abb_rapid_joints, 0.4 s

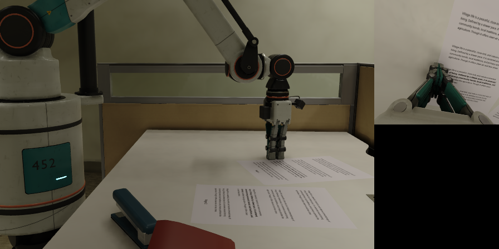R joints -54 59 143 0 90 -7, 440 556 19, 1 0 -100, 87 -50 1, 0. Torso joints 105. Camera 1082 -346 306, -74 65 -18, 66 75 0
MoveAbsJ [-53.7,58.5,143.0,-0.3,89.5,-6.6], vmax, fine, tool0;
g_MoveTo 0.0;
Set_torso [105.0];

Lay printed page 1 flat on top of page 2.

MoveAbsJ [-49.7,54.6,150.2,-0.2,89.8,-10.9], vmax, fine, tool0;
g_MoveTo 1.3;
